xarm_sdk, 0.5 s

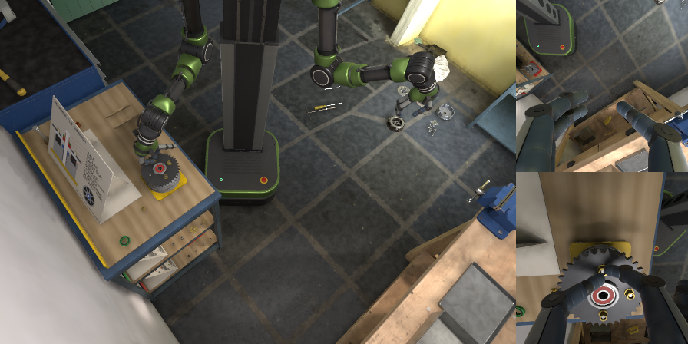R 407 -375 973, -2 3 -100, -68 73 3, 45, tips 0 -5 141, 12 12 144, -12 102 129. L 308 583 1199, 0 0 -100, 4 100 0, 40, tips 0 29 145, 12 -28 147, -12 -28 146. Base. Camera 1049 -57 2176, -44 7 -89, 2 100 7
right.set_servo_cartesian([407.3, -374.7, 972.9, 178.0, 0.1, -137.0])
right.set_gripper_position(301)
right.move_thumb(0.0, -4.7, 140.9)
right.move_index(11.5, 11.6, 144.1)
right.move_middle(-11.5, 102.5, 129.4)
left.set_servo_cartesian([307.8, 583.5, 1199.0, -179.9, 0.1, 177.7])
left.set_gripper_position(269)
left.move_thumb(0.0, 29.1, 145.2)
left.move_index(11.5, -28.0, 146.6)
left.move_middle(-11.5, -27.8, 146.4)
base.move(0.0, 0.0, 0.0)

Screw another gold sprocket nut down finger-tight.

right.set_servo_cartesian([407.5, -374.8, 969.4, 178.1, 0.1, -154.3])
right.set_gripper_position(201)
right.move_thumb(0.0, 15.4, 127.9)
right.move_index(11.5, -6.0, 135.9)
right.move_middle(-11.5, 103.7, 128.5)
left.set_servo_cartesian([307.7, 583.7, 1198.9, -180.0, 0.1, 177.7])
left.set_gripper_position(272)
left.move_thumb(0.0, 29.2, 145.1)
left.move_index(11.5, -28.2, 146.6)
left.move_middle(-11.5, -28.0, 146.4)
base.move(0.1, 0.0, 0.0)
